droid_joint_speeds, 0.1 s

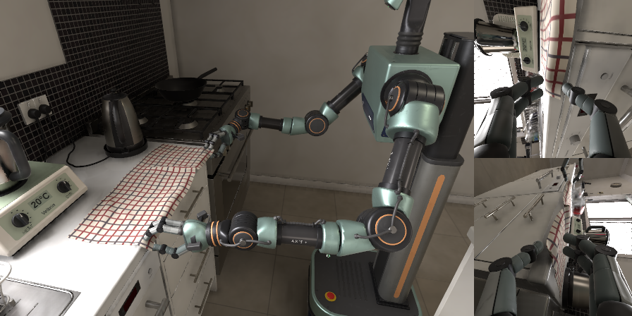R joints 36 -9 61 64 -67 -76, 682 53 902, 36 90 -25, 9 23 97, 30, tips 0 -24 145, 12 24 146, -12 23 146. L joints 9 41 80 35 -14 6, 680 537 899, 97 13 -20, -20 -3 -98, 29, tips 0 23 145, 12 -23 146, -12 -23 146. Torso joints 643. Camera 345 1008 1432, 20 -85 -49, -97 -22 -2

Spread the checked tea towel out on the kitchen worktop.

[-0.02, -0.01, 0.06, -0.02, -0.02, 0.04, 0.82, 0.000, 0.021, -0.003, 0.000, -0.024, -0.004, 0.000, -0.023, 0.000, -0.02, 0.04, 0.05, -0.06, -0.02, 0.10, 0.81, 0.000, 0.008, 0.014, 0.000, 0.006, 0.014, 0.000, 0.000, 0.010, 0.000]
